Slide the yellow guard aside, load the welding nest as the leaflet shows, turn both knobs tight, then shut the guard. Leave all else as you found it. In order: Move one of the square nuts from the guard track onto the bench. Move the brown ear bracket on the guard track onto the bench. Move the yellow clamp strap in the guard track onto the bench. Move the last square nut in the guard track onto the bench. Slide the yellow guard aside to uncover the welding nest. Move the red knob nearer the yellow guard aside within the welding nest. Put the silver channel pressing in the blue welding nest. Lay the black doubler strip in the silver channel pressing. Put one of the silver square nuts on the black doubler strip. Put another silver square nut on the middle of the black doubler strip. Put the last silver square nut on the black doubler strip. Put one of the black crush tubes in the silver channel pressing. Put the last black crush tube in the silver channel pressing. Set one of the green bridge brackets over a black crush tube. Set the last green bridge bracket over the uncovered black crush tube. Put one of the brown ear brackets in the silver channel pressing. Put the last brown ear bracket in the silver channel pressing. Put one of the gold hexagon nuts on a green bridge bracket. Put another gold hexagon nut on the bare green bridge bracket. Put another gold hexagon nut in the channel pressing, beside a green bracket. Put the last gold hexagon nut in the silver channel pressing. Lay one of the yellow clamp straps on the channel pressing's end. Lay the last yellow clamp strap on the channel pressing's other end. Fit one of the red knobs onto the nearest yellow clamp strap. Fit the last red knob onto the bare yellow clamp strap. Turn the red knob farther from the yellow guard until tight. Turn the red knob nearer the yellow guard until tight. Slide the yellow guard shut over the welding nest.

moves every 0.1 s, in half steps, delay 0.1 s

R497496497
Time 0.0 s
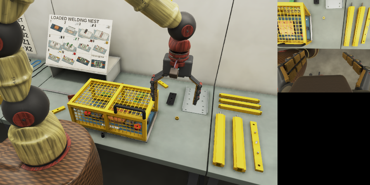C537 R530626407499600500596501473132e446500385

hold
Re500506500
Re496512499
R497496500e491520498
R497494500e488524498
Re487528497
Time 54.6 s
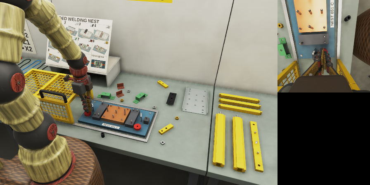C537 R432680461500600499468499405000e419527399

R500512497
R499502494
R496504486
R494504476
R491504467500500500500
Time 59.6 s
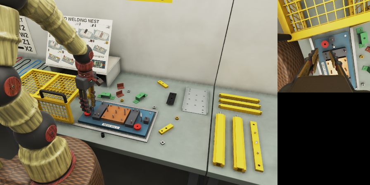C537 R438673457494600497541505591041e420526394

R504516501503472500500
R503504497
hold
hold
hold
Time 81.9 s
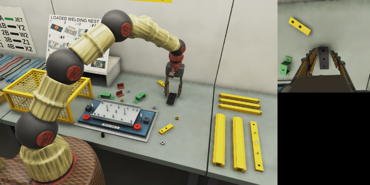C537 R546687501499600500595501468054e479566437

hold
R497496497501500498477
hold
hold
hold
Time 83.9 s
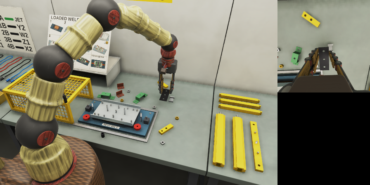C537 R530675493501600501595499468039e466549429

R386458447
R386458447497500503500
R386462444
R384464445
R384470445
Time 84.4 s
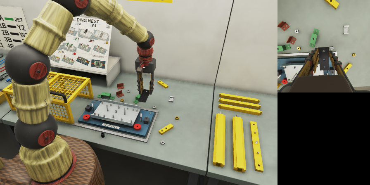C537 R504667481501600501595499468039e450536417

R383478444
R384492445
R398506451
R418516461
R445534472
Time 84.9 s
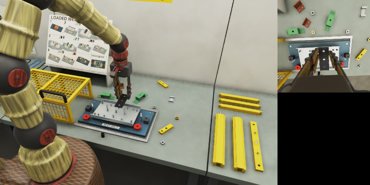C537 R475665467501600500595499468039e431527401

R466546485
R484534492
R494512495
R500496497
hold
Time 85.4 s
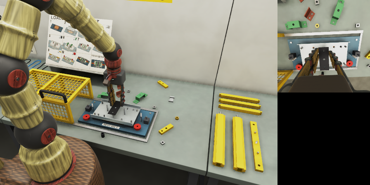C537 R470672465500600500595500468039e431528403

hold
hold
hold
R501498498
hold
hold
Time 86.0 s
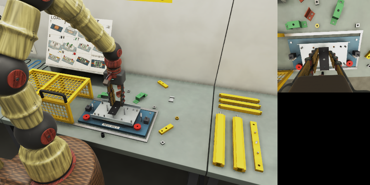C537 R471672465500600500595500468039e431528403

hold
R500506497
R500516497
R500522497
R498520499
R498522499
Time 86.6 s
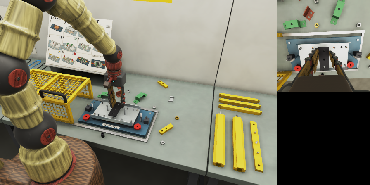C537 R471676465500600500595500468039e433530406

R500522497
R500514497
hold
hold
R500498497500500500510
R500498497500500500509
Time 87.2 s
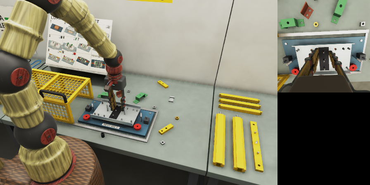C537 R471680465500600500595500468039e434531408

hold
hold
hold
hold
R500494500
R500470500
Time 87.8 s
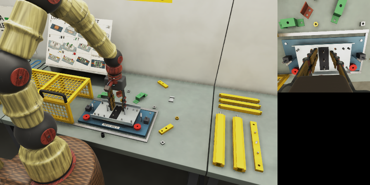C537 R471680465500600500595500468048e434531407

R507444501500500500479
R525438505
R547452513500498500500
R582474527500494500500
R611490535500492500500
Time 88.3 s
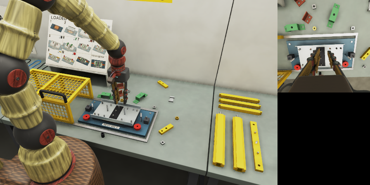C537 R480669468500600500595500470027e435529405

R627502538500492500500
R628510537498490499500
R620530535500490497500
R608550533500492497500
R585560526503494497500
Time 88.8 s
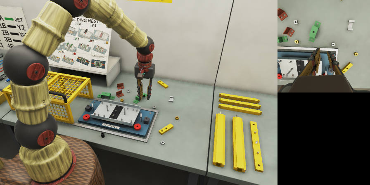C537 R508673477499600500597501477027e451536416

R561552517
R530530507
hold
hold
hold
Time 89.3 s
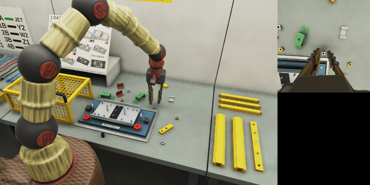C537 R519682480500600500598500479027e462545423

hold
hold
R500516500500504500500
R498534499500508500500
R497540497
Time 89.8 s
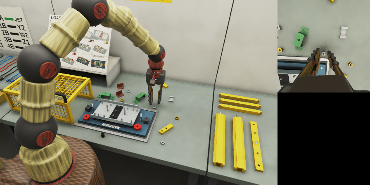C537 R519684480500600500597500477027e462546423

R498526499500504500500
R498510499
hold
hold
R497498497500500500481
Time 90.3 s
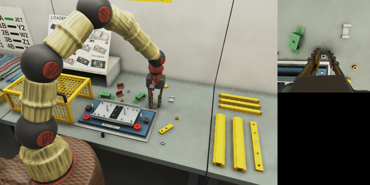C537 R519690480500600500597500474027e464549426

hold
hold
hold
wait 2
R497496500
hold
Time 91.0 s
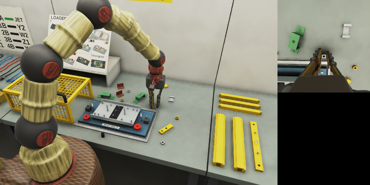C537 R519690480499600500597501474016e465549426

hold
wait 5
R497496497
hold
hold
hold
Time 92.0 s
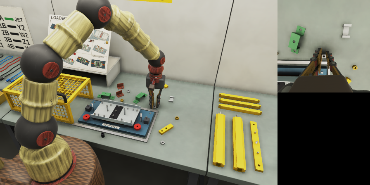C537 R519690480499600500597501474015e464549426

R487466494
R470434486
R443408471501502498500
R415408455
R393424444500504500500
R381444440499504502500
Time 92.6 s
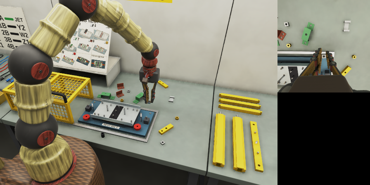C537 R509675475501600501596500473015e453538416

R376464436497506503500
R375474435
R376488436497504503500
R385502441497504503500
R415524455497504503500
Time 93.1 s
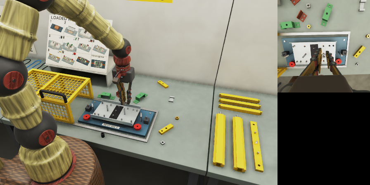C537 R479666459501600501595499470015e431526397

R446538471
R475532487
hold
hold
hold
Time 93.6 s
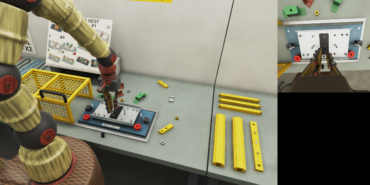C537 R466673453500600499595500468015e427526395

hold
hold
R501498498
hold
R501498498
